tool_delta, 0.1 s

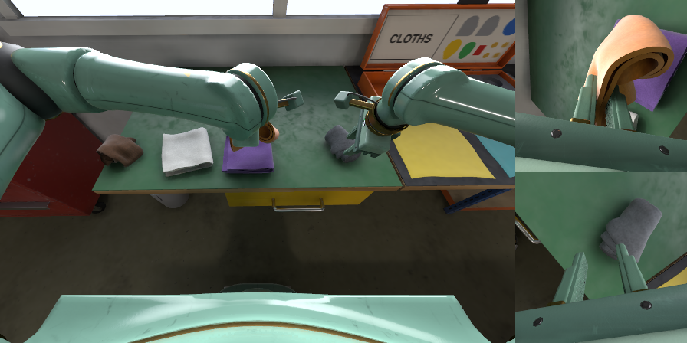R 238 362 316, 1 94 35, 25 -34 91, 35. L -22 308 338, 0 75 66, 1 66 -75, 12. Base. Head 0 57. Camera 1279, 0 84 54, 100 0 0

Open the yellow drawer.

R500500500 L501500499501500500495 B459497500 E501500
